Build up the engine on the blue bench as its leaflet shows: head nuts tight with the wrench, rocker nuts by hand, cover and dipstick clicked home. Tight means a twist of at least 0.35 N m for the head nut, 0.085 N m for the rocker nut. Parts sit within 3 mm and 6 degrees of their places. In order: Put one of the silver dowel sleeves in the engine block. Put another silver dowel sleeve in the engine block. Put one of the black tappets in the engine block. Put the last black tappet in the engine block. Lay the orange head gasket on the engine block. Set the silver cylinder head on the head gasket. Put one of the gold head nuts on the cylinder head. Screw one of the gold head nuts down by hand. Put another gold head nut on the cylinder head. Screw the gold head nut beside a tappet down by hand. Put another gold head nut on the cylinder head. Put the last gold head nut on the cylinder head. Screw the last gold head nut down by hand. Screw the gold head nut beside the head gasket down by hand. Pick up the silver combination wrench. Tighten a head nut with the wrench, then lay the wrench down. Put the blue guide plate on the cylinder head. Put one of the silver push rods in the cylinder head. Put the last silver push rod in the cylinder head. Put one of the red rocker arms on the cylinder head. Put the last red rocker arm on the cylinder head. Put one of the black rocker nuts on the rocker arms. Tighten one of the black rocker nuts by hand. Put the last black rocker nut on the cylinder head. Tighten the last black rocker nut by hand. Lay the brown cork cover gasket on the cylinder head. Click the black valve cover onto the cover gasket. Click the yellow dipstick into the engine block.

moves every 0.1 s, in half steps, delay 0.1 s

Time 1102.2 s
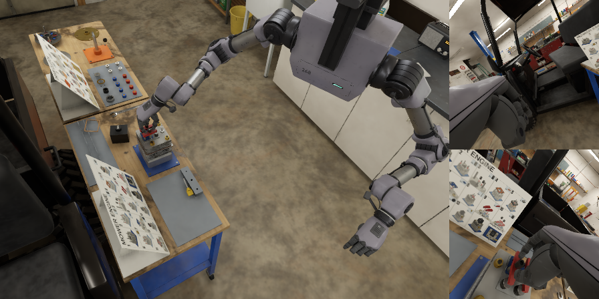C552 R441761474500600502414501450010t515528625i522565626m505543574r489540566l473538559e513705549 L627746343470594482561534572000t521456580i520453625m505456574r489460566l473463560e714710427

R498498498498418498500
R496498499498416498500
R496498499498424498500
R499498496498440498500
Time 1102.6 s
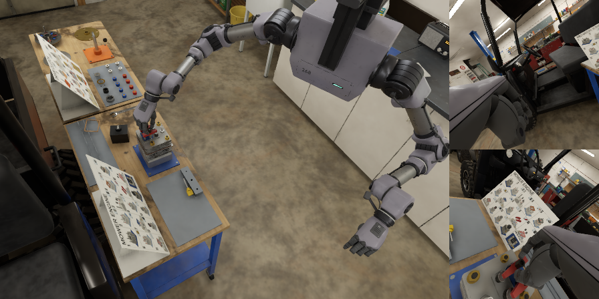C552 R440762473500600502457501410010t515528625i522565626m505543574r489540566l473538559e505693552 L627746343470594482561534572000t521456580i520453625m505456574r489460566l473463560e714710427

R502498498498460498500t500503500i500497500
R500498498500480498500t500505500i500495500
Ri500495500
Rt500505499i500495499m500500499
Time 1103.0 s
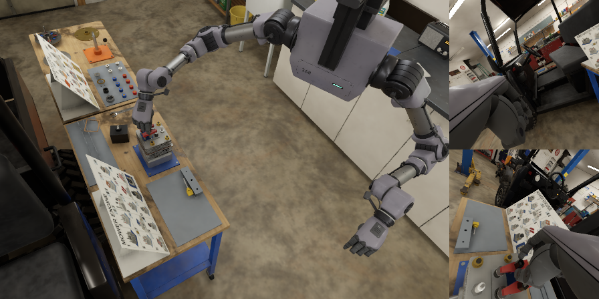C552 R440761473500600500487500401007t515531625i522563626m505543574r489540566l473538559e501693547 L627746343470594482561534572000t521456580i520453625m505456574r489460566l473463560e714710427

Rt500509497i499492497m500500497r500500497l500500498
Rt500501500i500499500m500500501r500499500l500500501
R500500500500506500500t500499500i500501500m500500501r500500501
R500500500500518500500t501503499i500497499m500500501r500500501l500500501
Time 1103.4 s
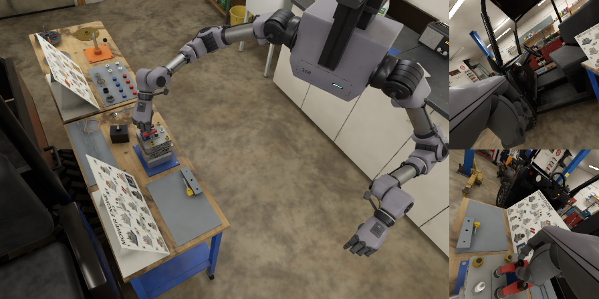C552 R440761473501600501487501401003t515533624i522559625m505543573r489540565l473538559e501693547 L627746343470594482561534572000t521456580i520453625m505456574r489460566l473463560e714710427

R500500502500532500500t501509497i499492497m500500497r500501498l500500497
R500500502500546502500t501510497i499491497r500500497l500500497
R500500502500554502500t501510497i499490497m500500497r500500497
R500500502500558500500t502509497m500500497r500500497l500500498
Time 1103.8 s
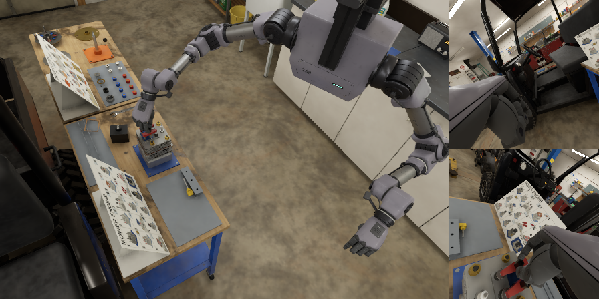C552 R440761473500600501462501408001t514535624i521559625m505543571r489540563l473538557e503692550 L627746343470594482561534572000t521456580i520453625m505456574r489460566l473463560e714710427

R500500500500558500500m500500497r500500497l500500498
R500500500500558502500i499492497m500500497r500500497l500500498
R502500502500560502500t502507498m500500497r500501497l500500498
R502500502500560502500i500494498m500500497l500501498
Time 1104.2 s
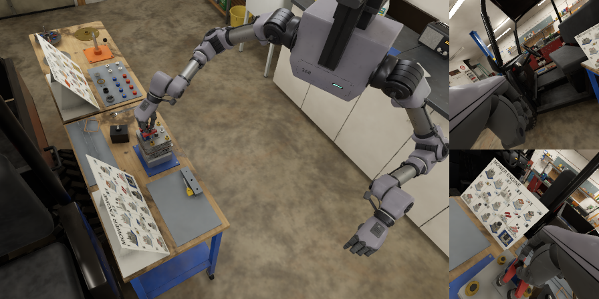C552 R440761473500600501428501431001t514534624i521558625m505543568r489540560l473538555e509697552 L627746343470594482561534572000t521456580i520453625m505456574r489460566l473463560e714710427

R500500502500560500500m500500497r500501497l500501498
R500500500500560500500m500500497r500501498l500501498
R502500500500558500500t503507499m500501498l500501498
R502500500500558502500
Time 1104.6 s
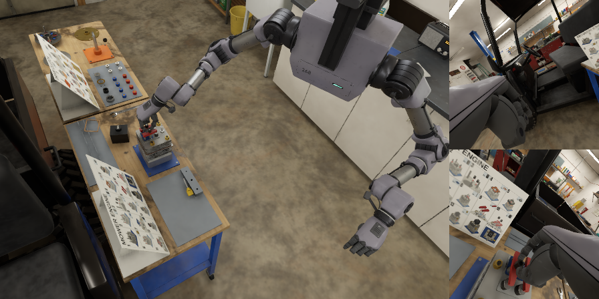C552 R441761474501600500406501467001t514534624i521558625m505544564r488542557l473539552e515707547 L627746343470594482561534572000t521456580i520453625m505456574r489460566l473463560e714710427

R502500500502558500500
R502502500502558500500t502505498i499496498
R502502500502558500500t502503499i500497499m500500501r500500501l500500501
R502502500502558500500t502502499i500498499m500500503r500500502l500499502
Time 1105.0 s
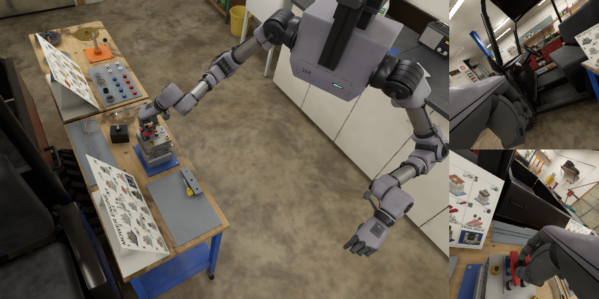C552 R441761474500600500400500507002t514534624i521558625m505544563r488542557l472540551e520717536 L627746343470594482561534572000t521456580i520453625m505456574r489460566l473463560e714710427

R502500498502558500500t502504499i500496499m500499504r500499503l500499503
R502500498502558500500t502508498i499493498m500500501r500500501l500500501
R502502498502552500500t502510497i499492497m500500499r500500499l500501499
R502502498502542500500m500501497r500501498
